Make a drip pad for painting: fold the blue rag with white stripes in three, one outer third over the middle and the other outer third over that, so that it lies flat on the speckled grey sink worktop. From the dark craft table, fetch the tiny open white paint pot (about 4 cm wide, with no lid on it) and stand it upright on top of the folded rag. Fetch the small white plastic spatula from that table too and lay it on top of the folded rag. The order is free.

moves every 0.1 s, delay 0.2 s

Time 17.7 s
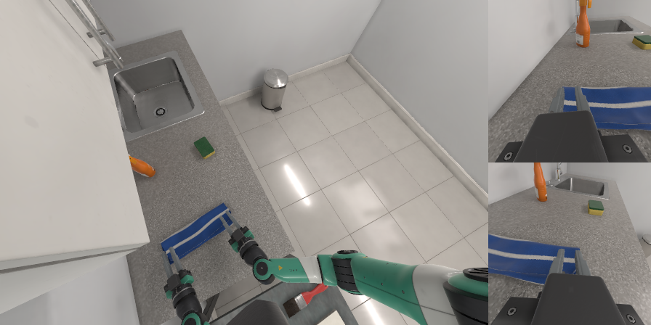C569 R478682265444546568577500564020e568629227 L427682232442540571577500564020e504627155 E463569

R505513491 L503514490489499491500
R509514485497500498500 L506515483488499491500
R511516483497500498500 L508517481490499492500
R509517486497500498503 L508518485492499494503
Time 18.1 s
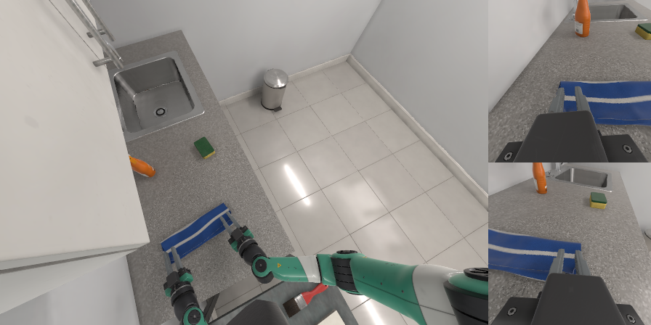C569 R478686265445552566577500564020e568629226 L427685232446551567577500563020e503627155 E463569

R505511490497498498500 L506512490
R503501493499494499510 L504501493498499499507
R504488493500489500500 L504488492501498501500
R505478492500484500507 L505477491502497502507
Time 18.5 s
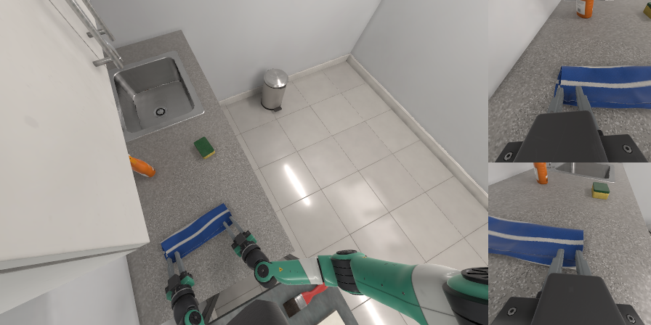C569 R481691260446555564577500564023e568629227 L430691227449561561577500564023e504627154 E463569

R506471490500481500500 L506471490503496503500
R506468489500479500506 L506468490504496503506
R506468489501478501500 L506468490504496503500
R505468489501479502500 L505469490504496503500
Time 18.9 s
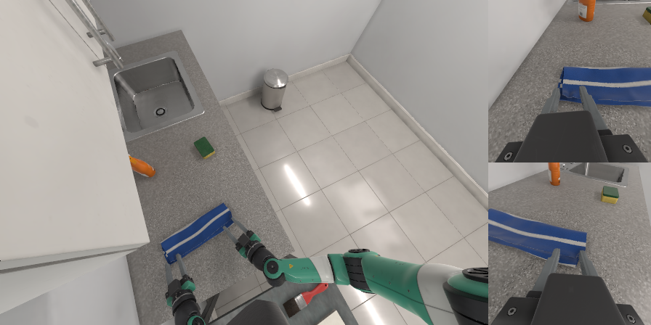C569 R483685257438556555566500575037e578629227 L431685224447560560575500566037e508625151 E463569

R504473491501482502500 L505474491503496503500
R503479494501487502500 L503481493
R501487496501492501500 L502488496
R500493499501496501503 L500494499501499501503
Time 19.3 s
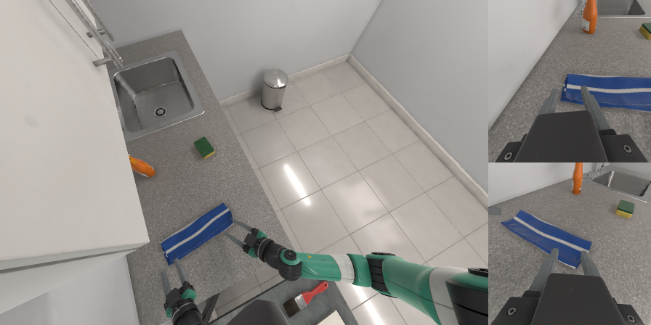C569 R485675253426555539547501588043e589626225 L433675221442556560572500569043e514622146 E463569

L500498500
hold
R500500500
hold
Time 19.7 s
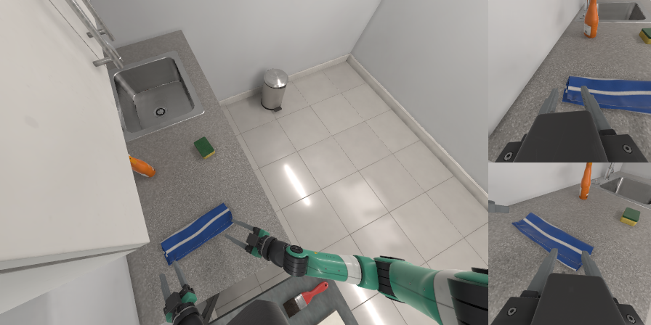C569 R485672253423554534540500592046e592625224 L434672220441554560571500570046e515621144 E463569

hold
hold
B499499501
B495493507
B491484517
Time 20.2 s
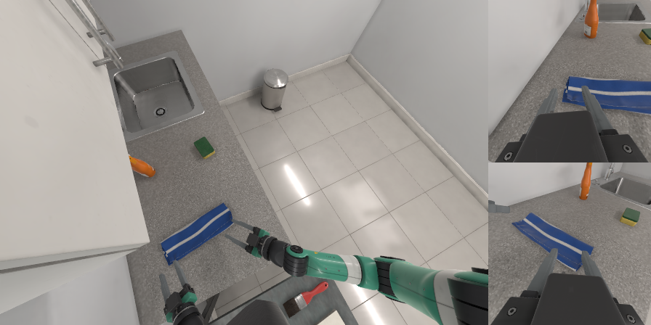C569 R485672252423554534540500592046e592626224 L434672220441554560571500571046e515621144 E463569

B486474529
B481465539
B477456547
B474449553
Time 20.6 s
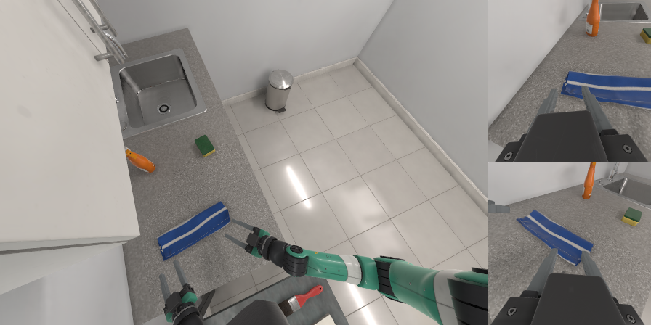C569 R485672253423554534540500592046e590626222 L434672220441554560571500570046e512621144 E463569

B471444559
B469441564
B469439567
B469438567
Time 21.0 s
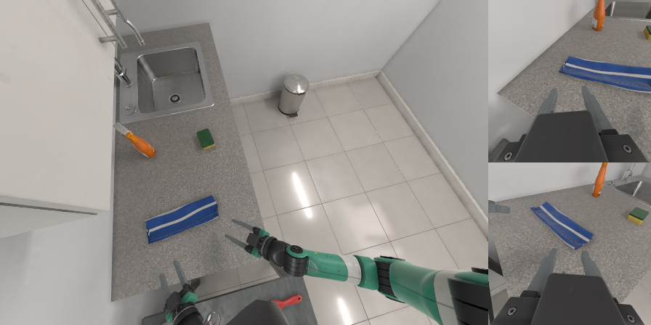C569 R485672253423554534540500592046e589626222 L434672220441554560571500570046e510621144 E463569

B470438565
B470441562
B472446558
L499500499 B475453552
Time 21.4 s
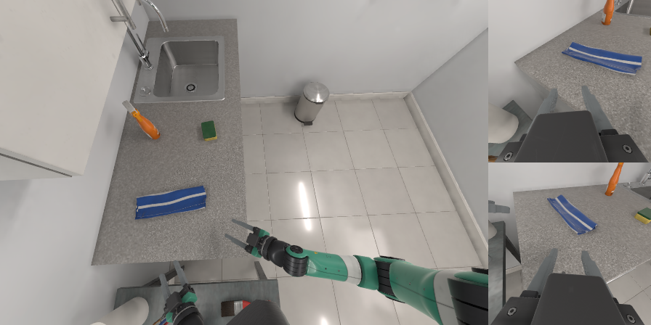C569 R485672252423554534540500592046e589625222 L434672220441554560571500570046e510621144 E463569

B479460544
B483468535
B488477525
B493486515
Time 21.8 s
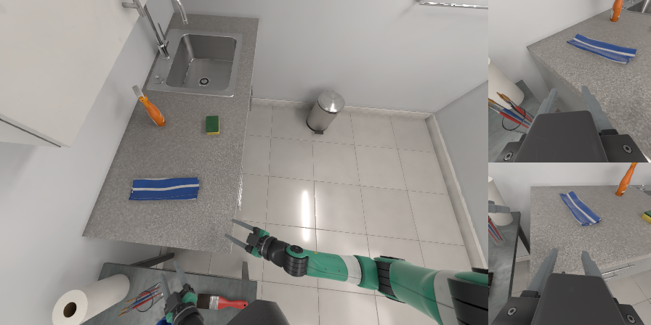C569 R485672253423554534540500592046e590625223 L434672220441554560571500570046e512621144 E463569

B496496507
B495506508
B490516516
B484525527
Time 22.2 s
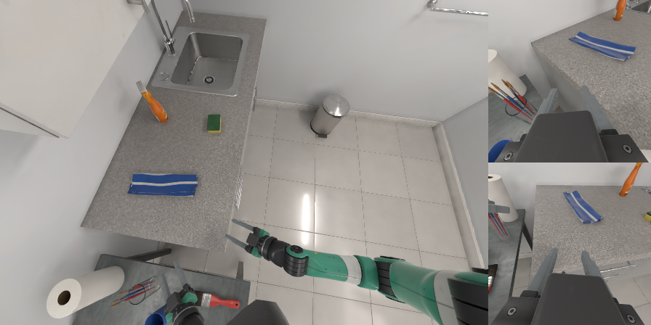C568 R485672253423554534540500592046e592626224 L434672220441554560571500571046e515621144 E463569

B478533537
B472540545
B467545553
B463550559
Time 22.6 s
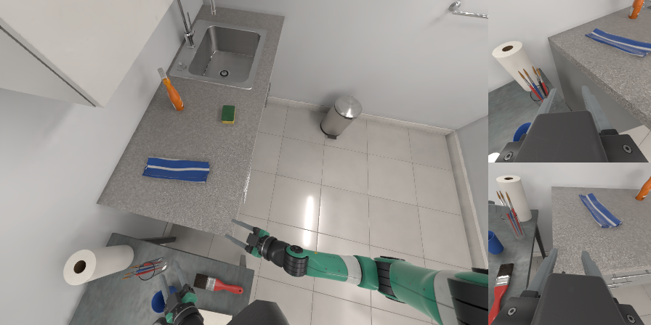C568 R485672253423554534540500592046e593626225 L434672220441554560571500571046e515621147 E463569

B461554563
B459556565
B458556566
B459556565
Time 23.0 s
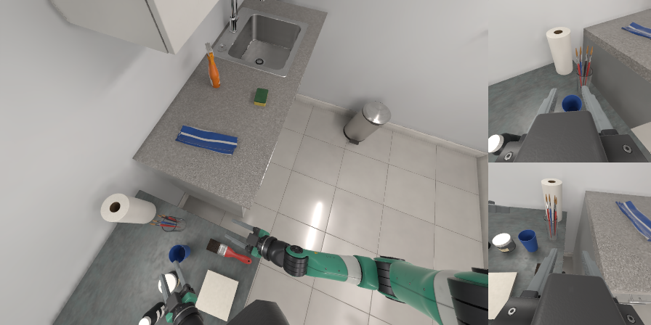C569 R485672253423554534540500592046e594626225 L434672220441554560571500570046e515621148 E463569

B461554563
B464550559
B467545553
B472540546
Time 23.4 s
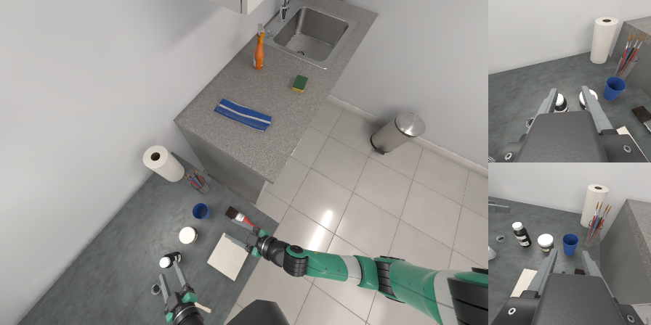C569 R485672252423554534540500592046e594626225 L434672220441554560571500570046e515621148 E463569

B477533538
B483525529
B489516518
B495507508
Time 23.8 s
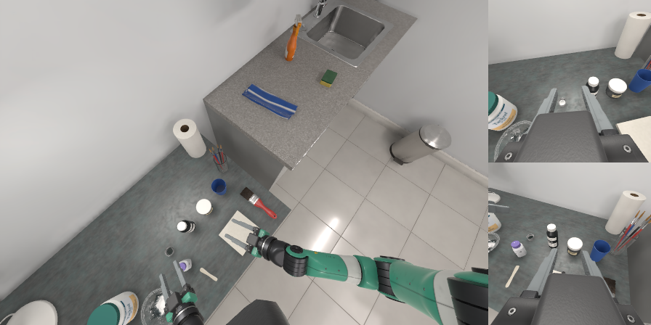C569 R485672252423554534540500592046e593625225 L434672220441554560571500570046e515621146 E463569

hold
hold
hold
hold
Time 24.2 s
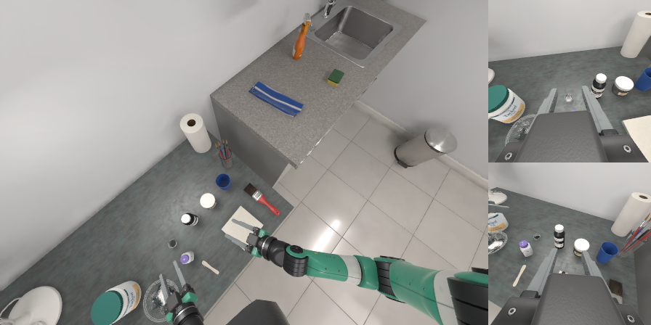C569 R485672253423554534540500592046e592626224 L434672220441554560571500570046e515621144 E463569

E501500
E515500
E542500
E576500
E609500
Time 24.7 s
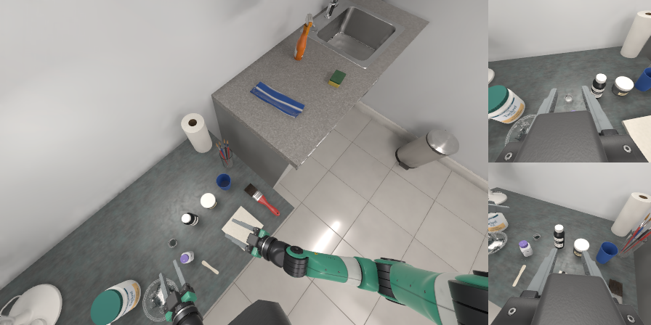C569 R485672253424554536543500590046e591625221 L433672221442554561573500569046e512621144 E465569

E631500
E641500
E634500
E614500
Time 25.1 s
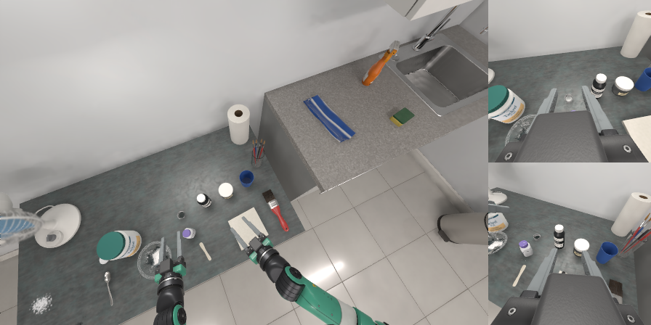C569 R494672257447554565577500563046e576626183 L433672251474554580595500531046e471621147 E490569

E581500
hold
hold
hold
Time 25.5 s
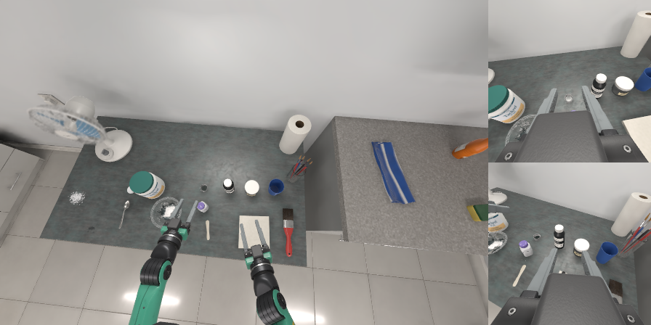C569 R503672257481554582598500522046e544626154 L447672279513554583599500485046e434621169 E517569

hold
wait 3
B501502498
B503509492
B507520482
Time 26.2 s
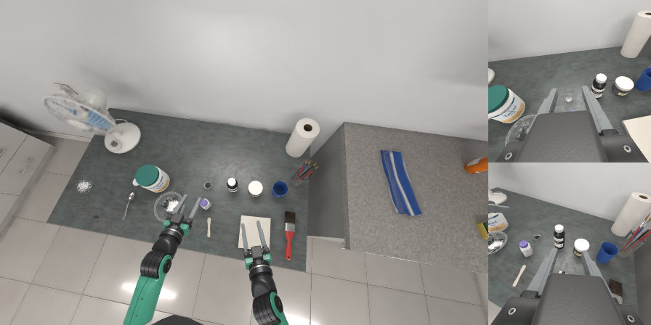C569 R504672257485554583598500518046e540625152 L448672281516554583598500481046e431621171 E519569

B511533472
B515544464
B518552457
B521557451
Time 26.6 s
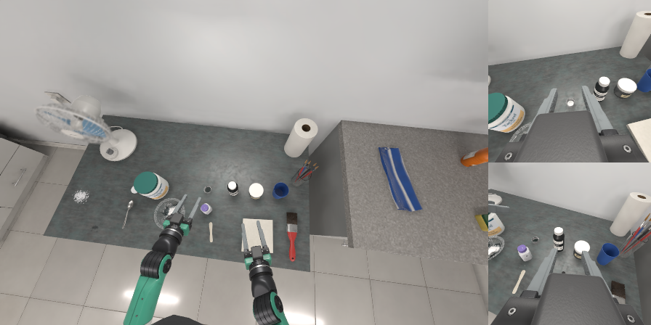C569 R504672257485554583598500518046e542625151 L448672281516554583598500481046e433621169 E519569

B523561447
B523563446
B523563447
B522559449
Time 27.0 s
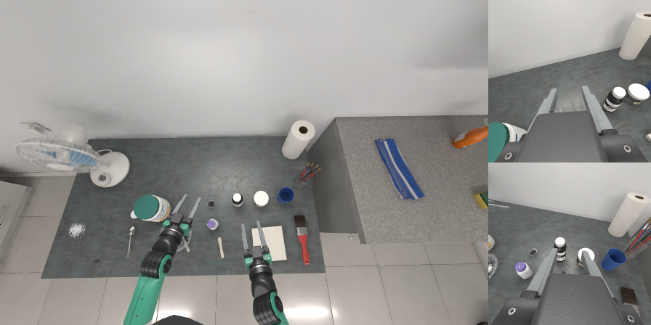C569 R504672257485554583598500518046e544625151 L448672281516554583598500481046e434621168 E519569

B520554453
B516547460
B513538468
B509527477
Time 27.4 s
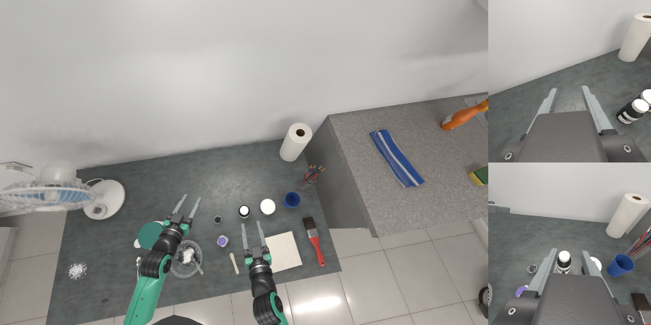C568 R504672257485554583598500518046e543626151 L448672281516554583598500481046e433621169 E519569

B505515487
hold
hold
hold
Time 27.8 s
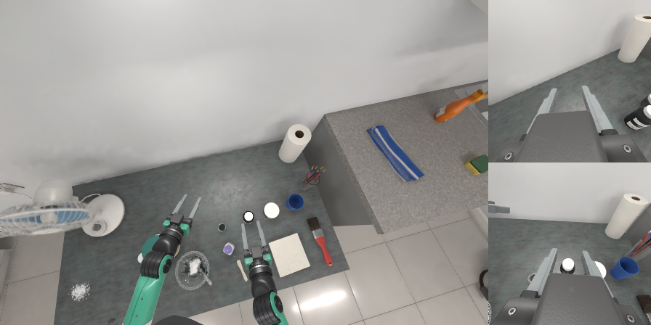C568 R504672257485554583598500518046e540626152 L448672281516554583598500481046e431621171 E519569

hold
hold
R493506490498496500500 L504507496498504500500
R484513480495491499497 L507515492497509501500
R475522468492486498500 L512524487495514501500
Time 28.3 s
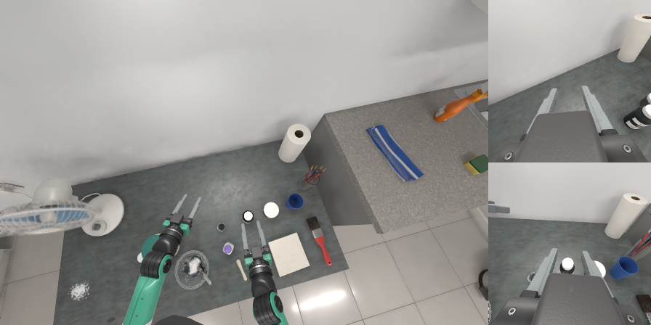C569 R504672257485554583598500518046e540626152 L448672281516554583598500481046e431621171 E519569

R468527460490482497500 L515529484494517502503
R464530455490479497500 L518531483493519502500
R463531452489478496497 L519532482493520503505
R463532451489478495500 L519533482493521503500
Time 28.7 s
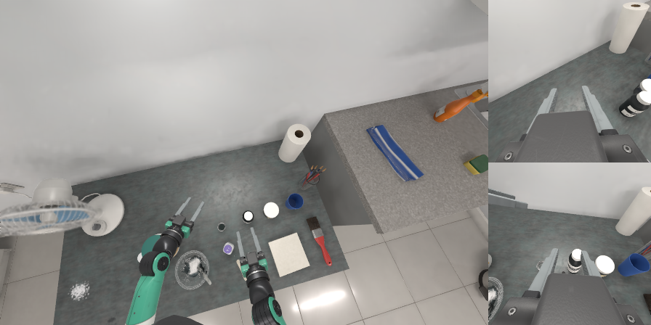C569 R498678249476560577595500530043e543625151 L451679277525558577595500469046e435622172 E519569

R462532451489478495500 L518533482494521504500
R462532451490478494500 L518534481494521504500
R462532451490478494497 L518534481494521505503
R462533450490479493500 L518535480493520505500
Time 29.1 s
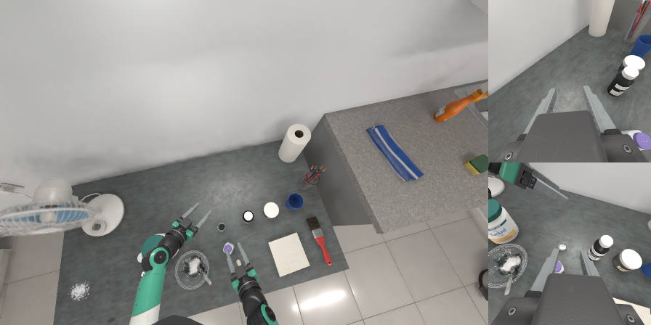C569 R486688233463569562586499552040e548624153 L457690272539565565586500448051e439623176 E519569

R461532450490480492500 L518537479493520506500
R461533449490482491500 L519540477493520507500
R462532450490485490495 L520543475493520507504
R466529454490489489500 L520543475494518507500
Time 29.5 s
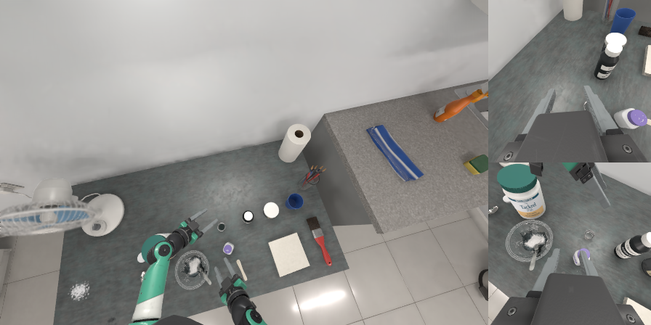C569 R474698218457578545571499570037e549626162 L463701265549571550572500430054e438626182 E519569

R471525461491493490500 L517540477495515507500
R481516474493497493500 L511527484496510505500
L506514491498505503500
hold
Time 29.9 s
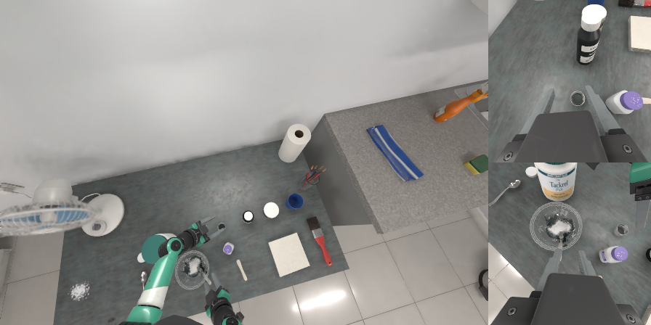C569 R463708203461587531561499579032e540628170 L470715257552578535556500417058e434628190 E519569

hold
hold
hold
R500508500498499498500 L500511500
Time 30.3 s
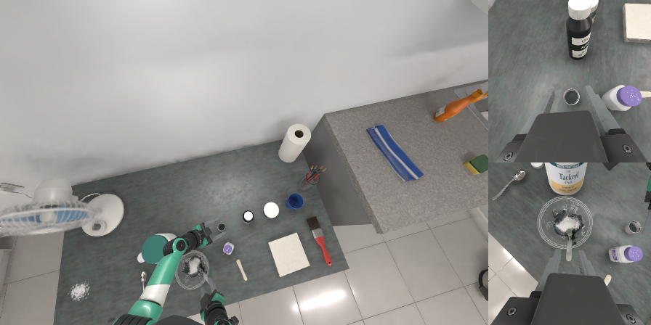C569 R460710199463589528561500580032e537629172 L471719255551580531552500414058e433628192 E519569

R500515500496499495500 L501522499
R500522501495499493500 L501531499
R501523501495499493500 L500533499
R501521501496499495500 L500529499
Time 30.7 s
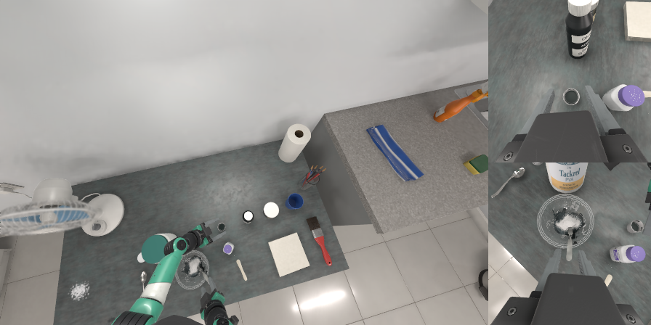C569 R460712199465590526560500580032e535629172 L472721255551580531552500415058e434628194 E519569

R501518500 L499522500
R500512500 L499513499
hold
hold
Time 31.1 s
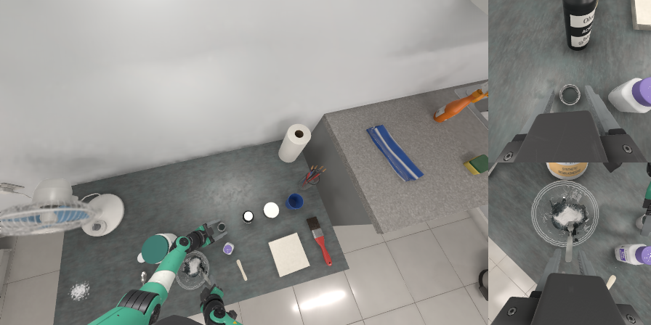C569 R461719200471593522559500581032e529629173 L472731255551580531552500414058e435629205 E519569

R500500500500500500468 L500501500500500500467
hold
hold
hold
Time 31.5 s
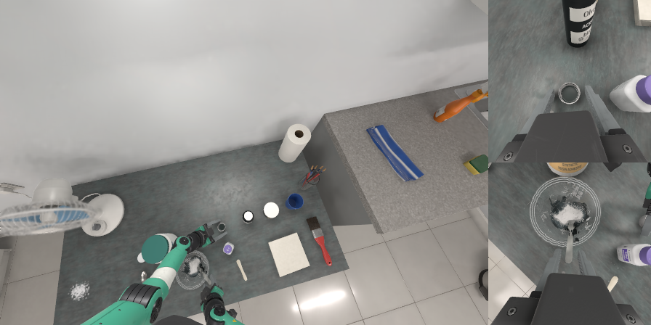C569 R461721200471593521559500581032e528629173 L472733255551580531552500414058e435629207 E519569

hold
hold
hold
hold
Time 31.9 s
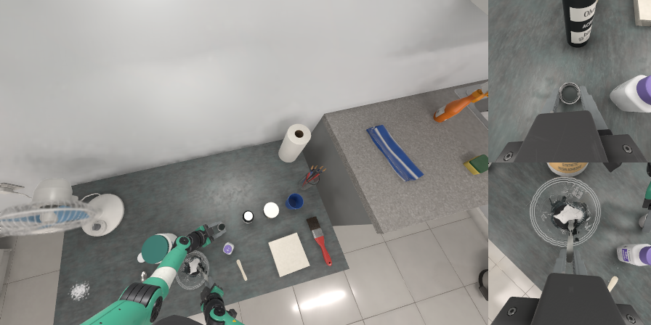C569 R461721200471593521559500581012e528629173 L472733255551580531552500415037e435629207 E519569

hold
hold
R501492499503500504500 L500490500
R501483499506500508500 L500479500
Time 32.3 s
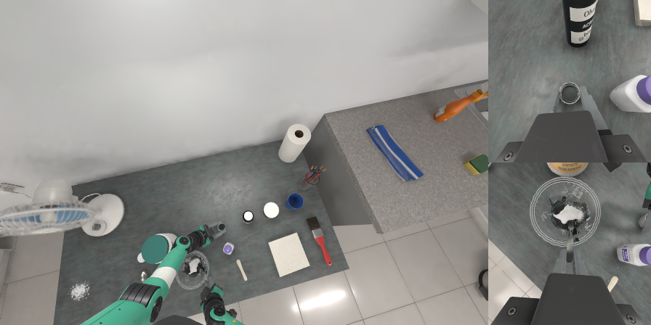C569 R461721200471593521559500581012e528629173 L472733255551580531552500415037e435629207 E519569

R503473498509500512500 L500468499
R503466499511500515500 L500461500
R508462503512500517500 L500455502500498500500
R515461509513501517500 L501452505500497500500
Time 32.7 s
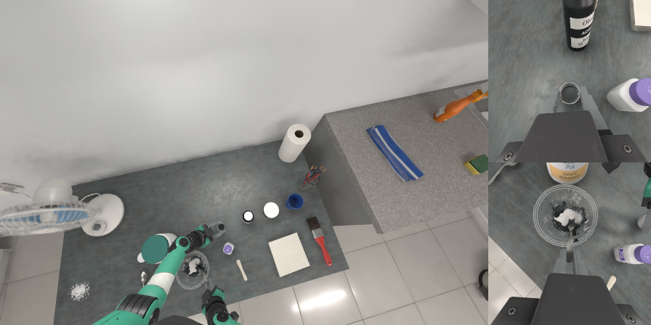C569 R461716199465590526559500581012e534629172 L472728255551580531552500414037e434629200 E519569

R527466520511503514500 L503456510500494500500
R537472530508505510500 L504462514500491500500
R542480536505506505500 L504471516500489500500
R543485537503506503500 L504477516500489499500
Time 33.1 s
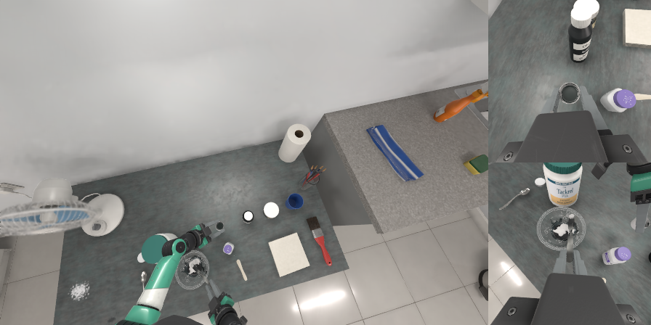C569 R465704201450578537560500580011e549627170 L472713256550581532554500416037e432627188 E519569

R542488537502507502500 L504481516501489499500
R544487539503509502500 L504482516501489500500
R546486541504511502500 L504482516501489500500
R550483544505514503500 L504482516500490500500
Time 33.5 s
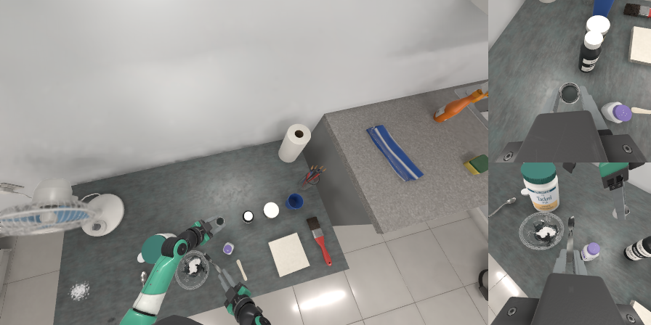C569 R479699213449575542564501576011e554623156 L473704261546580538564500423037e430626186 E519569

R554481546505517504500 L504482516500490500500
R556479548506520504500 L504483516500490500500
R557478548507523504500 L503484515500490500500
R558479546507524503500 L503485514500490500500
